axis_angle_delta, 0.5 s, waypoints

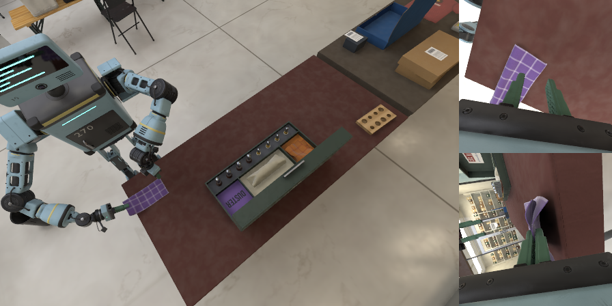R 456 -127 850, 18 91 -37, 0 -37 -93, 3. L 466 114 978, 1 -7 -100, 95 32 -1, 37. Base. Camera 1099 252 2036, -41 21 -89, 60 80 -9

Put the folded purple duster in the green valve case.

right position: 0.0 1.0 4.4; rotation: -1.00 0.03 0.02 15.6; gripper: 0.1
left position: -0.8 -0.1 2.5; rotation: 0.40 0.07 0.91 10.2; gripper: 4.0
base: 0.0 0.0 0.0
